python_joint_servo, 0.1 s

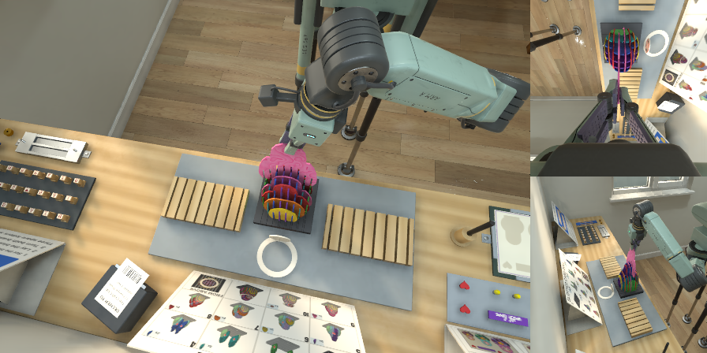R joints -49 110 50 101 53 108 19, 601 -94 1139, 0 -25 -97, 100 1 0, 2. Torso joints 611. Camera 870 -55 1650, -36 -14 -92, -22 97 -6
arm.servo_j([-0.853, 1.915, 0.877, 1.761, 0.922, 1.889, 0.325])
arm.gripper.move(0.002)
torso.move(0.611)

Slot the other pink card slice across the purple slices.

arm.servo_j([-0.856, 1.906, 0.881, 1.773, 0.927, 1.883, 0.324])
arm.gripper.move(0.000)
